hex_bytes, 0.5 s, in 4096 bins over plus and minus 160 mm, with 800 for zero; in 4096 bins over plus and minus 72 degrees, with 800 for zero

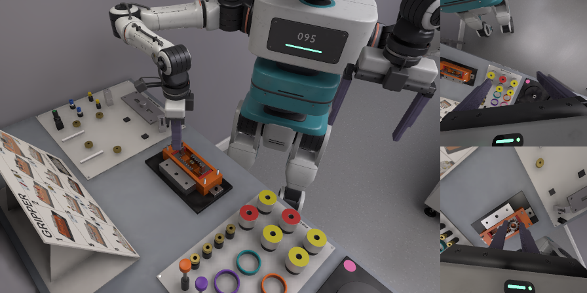R -73 647 661, 0 100 0, -5 0 100, 33. L 349 439 526, 0 100 0, 96 0 -29, 128. Base. Camera 1613, 5 71 71, 100 -8 0

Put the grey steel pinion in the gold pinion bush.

6236FF99C7F980785FFF4800800800800800800000800800800
